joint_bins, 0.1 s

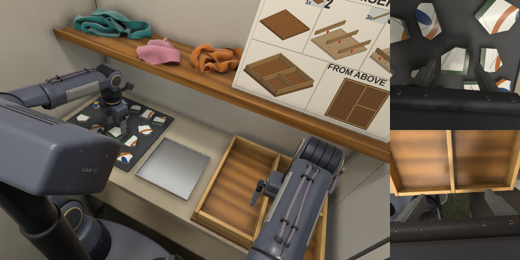R joints 1 -14 -2 86 -21 105 -9, 278 -362 173, 0 0 -100, 0 -100 0, 110. L joints 6 10 14 91 -22 83 -3, 422 260 52, -1 0 -100, -25 -97 0, 73. Torso joints 305. Base. Camera -87 -225 717, 68 21 -70, 41 -91 12

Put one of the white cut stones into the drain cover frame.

128 128 128 128 128 128 128 255 128 127 128 131 127 124 129 169 128 128 128 128
